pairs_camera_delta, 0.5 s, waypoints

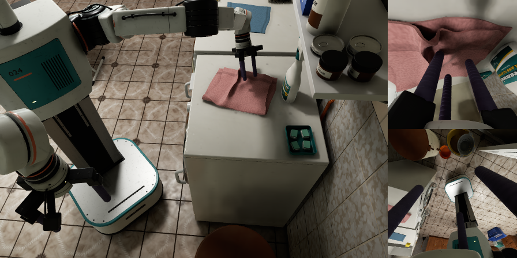R -260 159 614, 5 58 81, -44 74 -50, 116. L 244 -241 1254, 21 88 42, 98 -18 -11, 52. Camera 1789, -5 -58 -81

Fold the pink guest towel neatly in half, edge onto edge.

R: position x=+0 y=+0 z=+0 | L: position x=+19 y=+4 z=+2 rotation rx=-0.1 ry=+0.0 rz=+0.0
